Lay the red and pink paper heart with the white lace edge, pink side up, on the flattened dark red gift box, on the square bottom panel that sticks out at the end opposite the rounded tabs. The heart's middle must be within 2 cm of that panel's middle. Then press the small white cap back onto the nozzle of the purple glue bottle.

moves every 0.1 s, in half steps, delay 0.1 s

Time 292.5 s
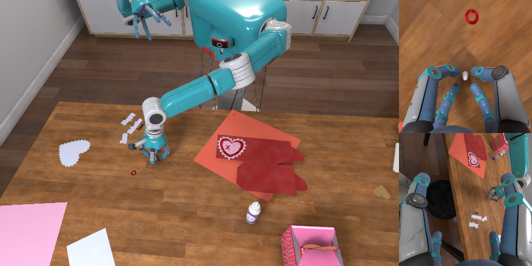C553 R450634483547562437422496437126t500427623i572500623m500572623r428500623e408657561 L452696375485598486401485506028t500521622i520500622m500479622r480500622e526629410

L503510501t500497499i496500499m500505499r504500499
Lt500500501i501500502m500499502r499500502
Lt500499500i498500500m500501500r501500500
Lt500495498i493500497m500506497r506500497
Lt500491496i487500494m500512495r512500495
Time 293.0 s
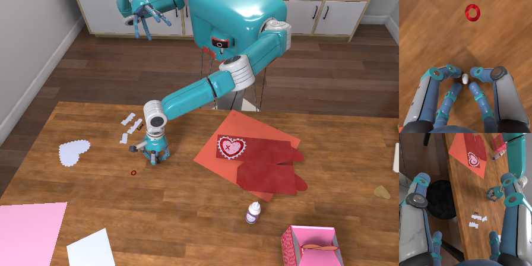C553 R450634484547562437422496437126t500427623i572500623m500572623r428500623e408657561 L452699375485598486401485506024t500519622i518500622m500482622r483500622e525631410

Lt500490496i487500494m500513494r513500494
Lm500509496r509500496
Lt500508504i509500505m500495505r491500505
Lt500505502i505500503m500493504r495500503
Lt500499500i498500500m500499501r502500500
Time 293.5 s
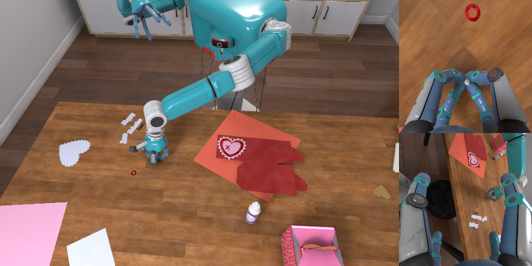C553 R450634484547562437422496437126t500427623i572500623m500572623r428500623e408657561 L452699375485598486401485506007t500513620i509500619m500492618r490500619e525631410

Lt500491496i488500494m500510495r512500494
Lt500491496i488500494m500511494r512500494
Lt500504503i507500504m500498504r494500504
Lt500503502i504500503m500494504r496500503
Lt500498499i497500499m500500501r503500499
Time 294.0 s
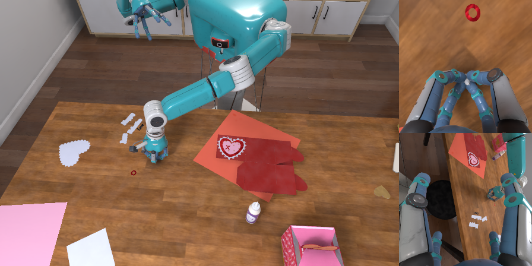C553 R450634484547562437422496437126t500427623i572500623m500572623r428500623e408657561 L452699375485598486401485506006t500513621i509500620m500493619r491500620e525631410

Lt500491495i487500493m500511493r513500493
Lt500490495i486500492m500513492r514500492
L501494502t500504502i504500502m500496502r496500502
L500476500t500500501i499500500m500499501r501500500
L500452500t500495498i493500497m500505498r507500497
